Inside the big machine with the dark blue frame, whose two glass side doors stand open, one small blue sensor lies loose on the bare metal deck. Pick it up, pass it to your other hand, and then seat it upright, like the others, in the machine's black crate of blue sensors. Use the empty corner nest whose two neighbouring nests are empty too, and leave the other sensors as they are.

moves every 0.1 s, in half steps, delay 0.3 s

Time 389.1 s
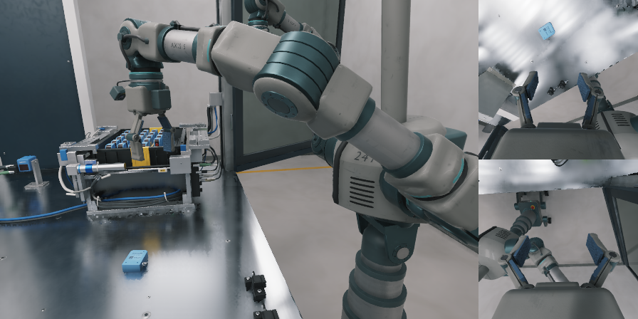C517 R516497486500600500485500599096e580482515 L455538388500600499556500583070e522500346

L478558495500534500500
L477560493500534500500
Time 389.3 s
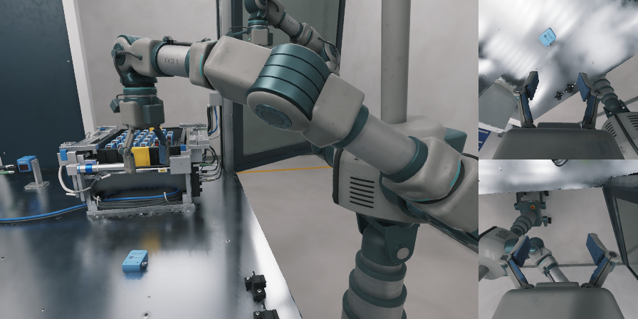C517 R516497486500600500485500599096e580482515 L452545388500600500566500575070e519504346

L477562493501534502500
L481562493501534502500
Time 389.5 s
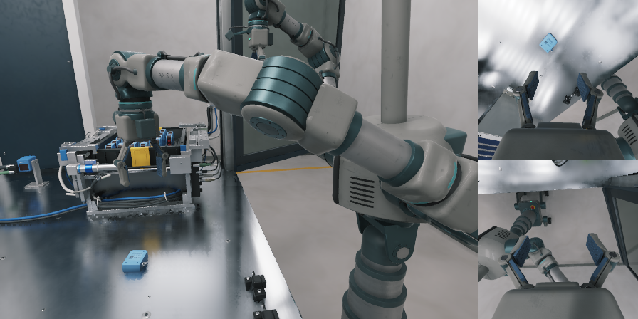C517 R516497486500600500485500599096e580482515 L449552388500600500576500565070e517507346

L487558495501534502500e486534504
L489556496501534502500e486530509
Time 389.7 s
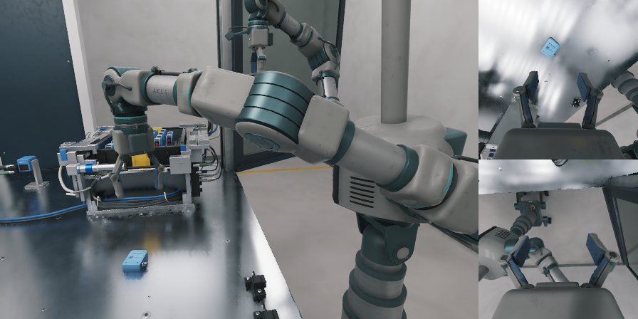C517 R516497486500600500485500599096e580482515 L446559387501600500584500555070e515512346

L492556497498534501500
L493556494498534501500
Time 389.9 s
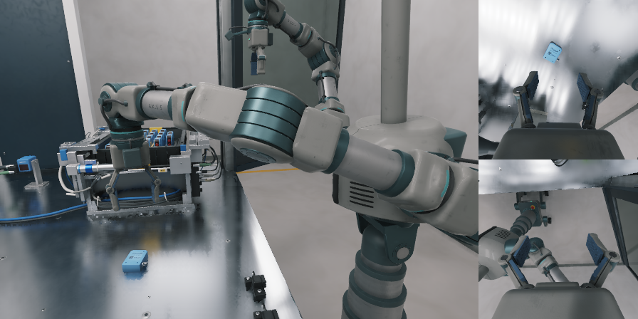C517 R516497486500600500485500599096e580482515 L443566387500600500590500544070e513516346

L494550496501532502500
L496544497501528502500
